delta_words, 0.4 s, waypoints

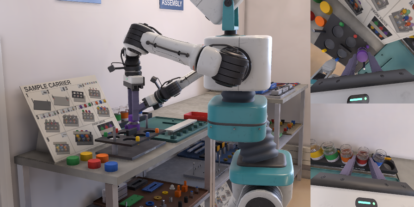R -114 385 1971, -75 50 44, 51 0 86, 51. L -92 330 1609, 0 100 -1, -32 0 95, 42. Base. Camera 446, 0 17 99, 100 2 0

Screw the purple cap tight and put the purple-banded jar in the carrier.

R left 11 down 6 away 6 L down 7 tipaway 0 close 10 B500500500
